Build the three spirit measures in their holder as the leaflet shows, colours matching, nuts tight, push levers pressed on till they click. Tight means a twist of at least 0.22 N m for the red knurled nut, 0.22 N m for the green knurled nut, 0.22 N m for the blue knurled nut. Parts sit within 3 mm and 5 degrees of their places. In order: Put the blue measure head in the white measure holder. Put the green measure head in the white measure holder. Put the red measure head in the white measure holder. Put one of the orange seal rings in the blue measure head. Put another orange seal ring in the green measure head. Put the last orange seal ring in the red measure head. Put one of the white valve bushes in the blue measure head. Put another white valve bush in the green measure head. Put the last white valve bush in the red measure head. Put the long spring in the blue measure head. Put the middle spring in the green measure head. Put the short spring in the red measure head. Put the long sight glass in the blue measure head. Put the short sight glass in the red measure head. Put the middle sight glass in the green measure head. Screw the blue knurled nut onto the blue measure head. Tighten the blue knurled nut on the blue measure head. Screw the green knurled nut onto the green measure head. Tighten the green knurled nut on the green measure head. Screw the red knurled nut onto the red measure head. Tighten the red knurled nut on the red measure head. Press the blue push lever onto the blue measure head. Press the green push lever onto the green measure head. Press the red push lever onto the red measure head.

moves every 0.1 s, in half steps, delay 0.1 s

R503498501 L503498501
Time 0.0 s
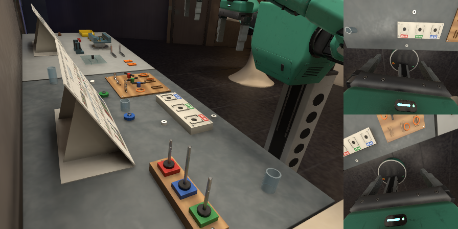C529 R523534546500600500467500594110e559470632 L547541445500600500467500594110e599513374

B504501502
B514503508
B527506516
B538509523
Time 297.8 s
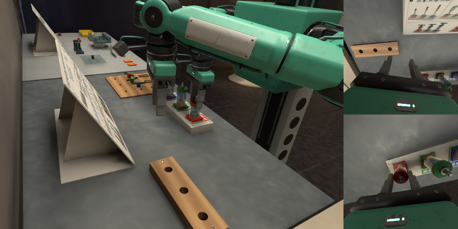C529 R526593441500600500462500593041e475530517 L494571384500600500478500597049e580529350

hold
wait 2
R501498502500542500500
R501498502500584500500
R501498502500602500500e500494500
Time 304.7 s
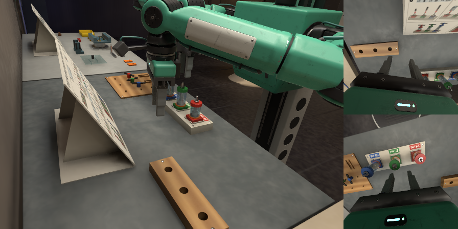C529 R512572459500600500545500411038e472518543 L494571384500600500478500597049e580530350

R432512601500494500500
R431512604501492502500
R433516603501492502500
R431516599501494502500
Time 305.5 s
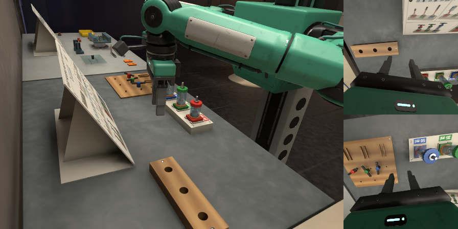C529 R481580502501600500554499416038e483528595 L494571384500600500478500597049e580530350

R443562580501496502500
R453574563
R466574545501498502500
R480558528
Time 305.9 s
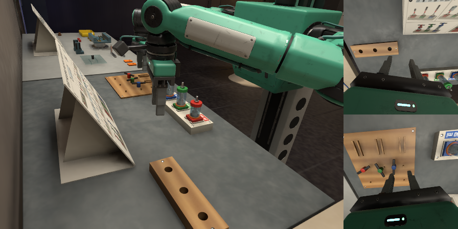C529 R469592519500600500556500417038e492534609 L494570384500600500478500597049e580530350

R490536518
R498516508
hold
hold
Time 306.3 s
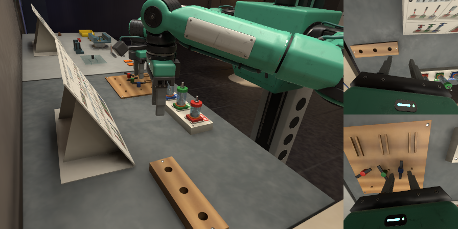C529 R466601523500600500557500418038e494536612 L494571384500600500478500597049e580530350

hold
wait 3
R502496496
hold
R503498498
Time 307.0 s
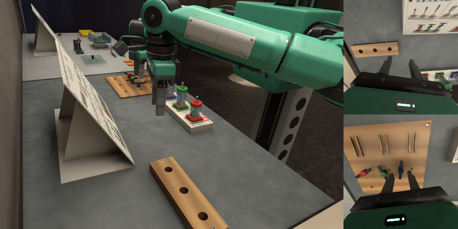C529 R466601523500600500557500418038e494536611 L494571384500600500478500597049e580530350

hold
hold
R501512502500504500500
R501528502500506500500
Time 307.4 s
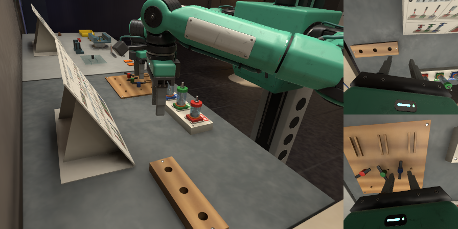C529 R466601523500600500557500418038e494536611 L494571384500600500478500597049e580530350

R501540502500506500500
R500540500500506500500e493506492
R503536501e494504494
R503526501e495502496
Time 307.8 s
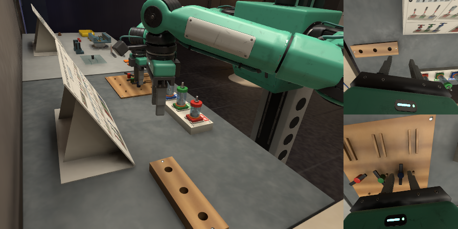C529 R466610523500600500553500415038e494538611 L494570384500600500478500597049e580530350

R503514501
hold
hold
R502498499500500500487
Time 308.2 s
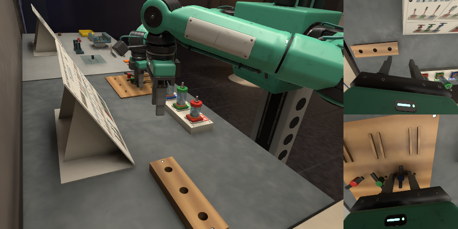C529 R466613523500600500553500415038e493539610 L494570384500600500478500597049e580530350

hold
hold
hold
R503498501500500500475
hold
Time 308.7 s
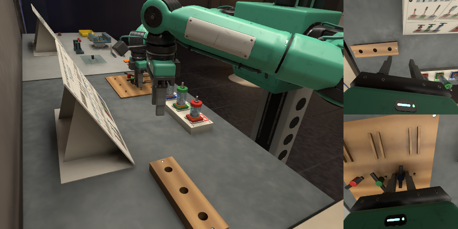C529 R466613523500600500553500415025e493539610 L494571384500600500478500597049e580530350

hold
hold
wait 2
R502478499
R505454497498498501500
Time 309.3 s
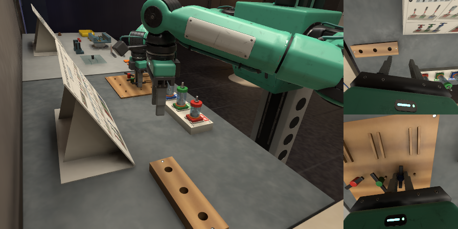C529 R466613523500600500553500415018e493539610 L494571384500600500478500597049e580530350

R517422485498490501500
R533402469500478500500
R550408452502450499500
R560424441502422499500
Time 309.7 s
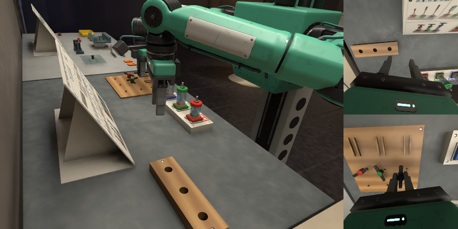C529 R470596519500600499563500422018e493535610 L494570384500600500478500597049e580530350

R559440439500410500500e465476453
R555446444500408500500e466476450
R553450448500408500500e468478449
R548454448500408500500e468480447
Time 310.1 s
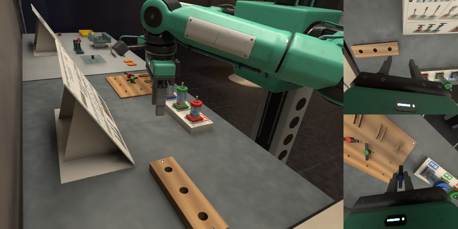C529 R482583507500600500597500477018e487530601 L494571384500600500478500597049e580529350

R547452446500408500500e469476439
R548450444500410500500e468476435
R555446440500414500500e468474423
R559448439500424500500e471472420
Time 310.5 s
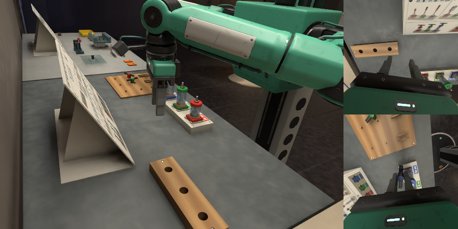C529 R492573495500600500590500543018e480525589 L494570384500600500478500597049e580529350

R554472447500450500500e476482428
R543502458499478498500e482496443
R524526479499494498500
R510532494
